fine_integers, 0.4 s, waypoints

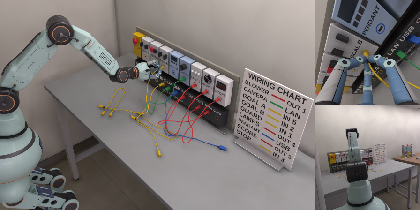R 703 -89 186, 97 10 -23, -23 -2 -97, 4, tips 0 -10 146, 8 6 146, -8 5 145. Base. Camera -137 -1333 1044, 45 67 -59, 83 -56 -1
70314,-8872,18570,-14321,12916,-10230,402,0,-1037,14609,828,605,14608,-782,523,14540,0,0,0

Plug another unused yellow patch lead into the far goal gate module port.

71753,-8612,18567,-14307,12890,-10238,0,0,-538,14408,226,112,14310,-291,131,14341,6,0,1
